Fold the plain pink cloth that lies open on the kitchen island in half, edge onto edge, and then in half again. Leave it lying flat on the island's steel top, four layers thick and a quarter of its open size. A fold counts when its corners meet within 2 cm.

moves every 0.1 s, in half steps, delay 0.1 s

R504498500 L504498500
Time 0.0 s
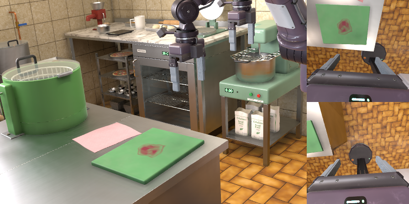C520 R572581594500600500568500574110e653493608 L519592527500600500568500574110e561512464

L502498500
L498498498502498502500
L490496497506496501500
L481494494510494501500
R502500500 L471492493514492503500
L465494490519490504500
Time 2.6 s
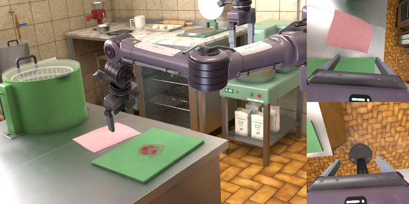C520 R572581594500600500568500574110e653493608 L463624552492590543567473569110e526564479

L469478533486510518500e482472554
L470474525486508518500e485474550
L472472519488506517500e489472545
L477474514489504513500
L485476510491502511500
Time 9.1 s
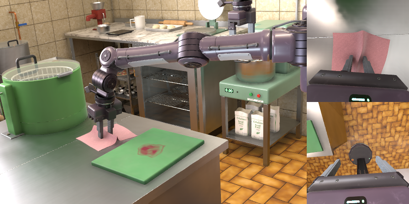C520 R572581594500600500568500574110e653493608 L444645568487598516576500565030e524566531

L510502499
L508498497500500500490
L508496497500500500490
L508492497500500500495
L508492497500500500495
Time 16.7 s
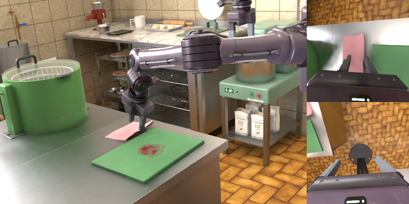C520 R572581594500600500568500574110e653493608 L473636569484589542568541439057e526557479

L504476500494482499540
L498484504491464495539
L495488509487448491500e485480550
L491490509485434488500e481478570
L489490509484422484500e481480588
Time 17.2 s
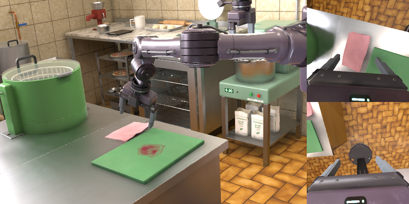C520 R572581594500600500568500574110e653493608 L472632570477594526589531466110e524553488

L489492507484414480500
L490492505488412477500e491482610
L492494503492412477500e501474608
L492492499495416476500e506486596
L496492496498422478500e510496579
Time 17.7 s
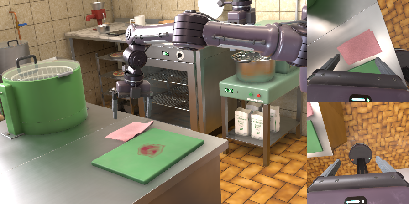C520 R572581595500600500568500574110e653493608 L468630571489599501590510542110e522548514

L501496494500436482500e510498559
L504494496503450486500
L504494496503470492500
L506498497502490498500
hold
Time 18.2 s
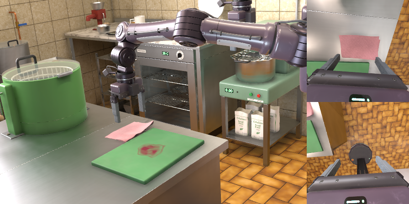C520 R572581594500600500568500574110e653493608 L468630570500600500567500574110e523548521

hold
L514526497500496500500
L525554491500492500500
L525560489500492500500
L519550492500494500500
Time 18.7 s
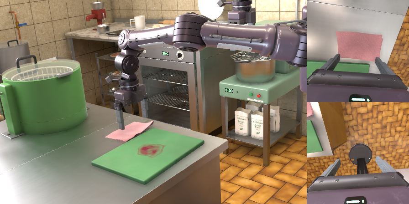C520 R572581594500600500568500574110e653493608 L471639569500600500564500577110e522552517

L514534495
L508520499
L504512500
L504508500
hold
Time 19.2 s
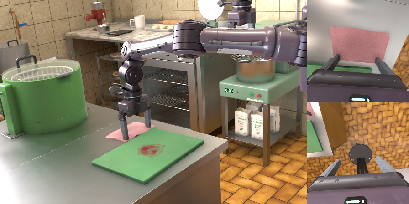C520 R572581595500600500568500574110e653493608 L473645568500600500563500578110e521555516

hold
L502490500
L502478500500500500490e503484510
L496476504500500500490e504486520
L491480511500500500460
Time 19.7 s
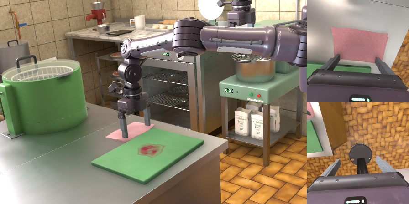C520 R572581594500600500568500574110e653493608 L472642569500600500563500578110e522553517

L487494513500500500460
L487506513500500500460
L493512509502500500461
L500512502
L504512498
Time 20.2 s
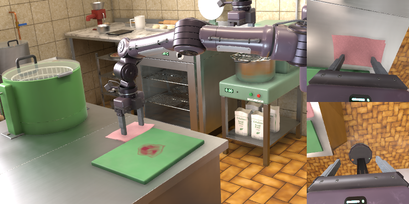C520 R572581595500600500568500574110e653493608 L468644572501600501563499578067e522555522

L504512498
L504510498
L504510500
hold
L504510500500500498490
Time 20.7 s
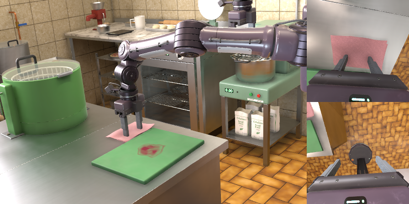C520 R573581594500600500568500574110e653493608 L469645571500600501563500578062e522556523

L504510500500500498490
L504510498500500498490
hold
L506510499502500498493
hold
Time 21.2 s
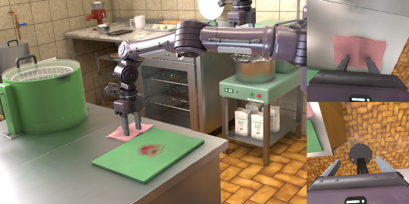C520 R572581594500600500568500574110e653493608 L468646571500600500563500578052e522556524

hold
L506510499502502498504
hold
hold
L506510499500500498490
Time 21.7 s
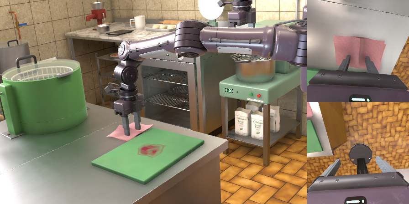C520 R572581594500600500568500574110e653493608 L468646571500600500563500578046e522556523

hold
hold
hold
hold
hold
L506510499502500498494
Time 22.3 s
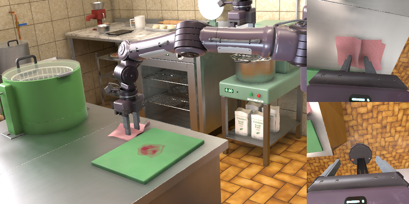C520 R572581594500600500568500574110e653493608 L468646571500600500563500578037e522556524

hold
L508508499500500498490
L508500499500500498490
L506492501502500498496
L506492499
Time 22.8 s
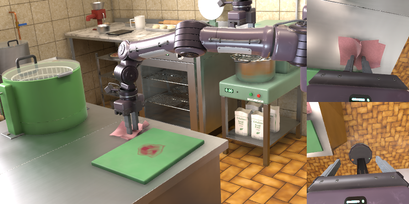C520 R572581594500600500568500574110e653493608 L468645571501600500563500578018e522556523

L506492499500500500491
L506490497
L504488500
hold
hold
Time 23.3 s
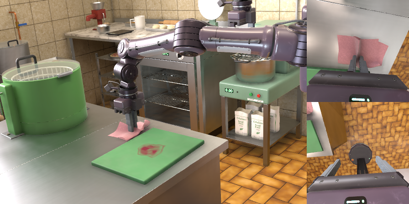C520 R572581594500600500568500574110e653493608 L468643571501600501563499578009e522555523

hold
L506498497500500500495
L506496497500500500495
L504496500500500502495
hold
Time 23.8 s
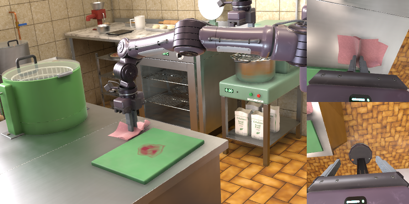C520 R572581594500600500568500574110e653493608 L469643571501600501563499578009e522555522

L504498500500500500500
hold
hold
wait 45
L504500500
L504502500500500500522
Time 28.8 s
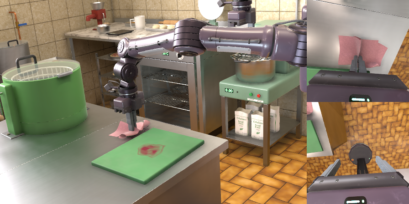C520 R572581594500600500568500574110e653493608 L468643571501600501563499578002e522555523

hold
hold
hold
hold
hold
